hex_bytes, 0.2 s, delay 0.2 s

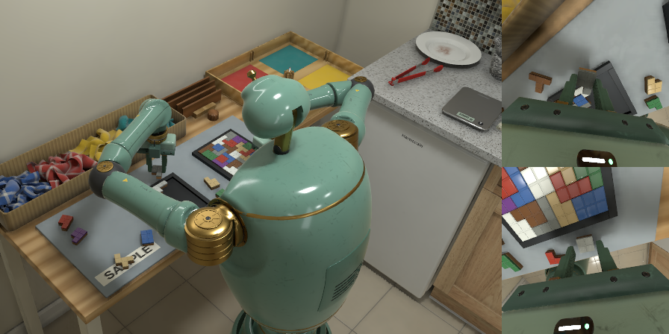R 153 1168 1331, 0 100 -1, 74 0 67, 40. L -188 1145 1249, 0 100 0, 100 0 0, 31. Base. Camera 1215, 6 67 74, 100 -9 0

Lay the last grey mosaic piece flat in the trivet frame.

800800800800800800A387F68647F98018029C8BEB800800800
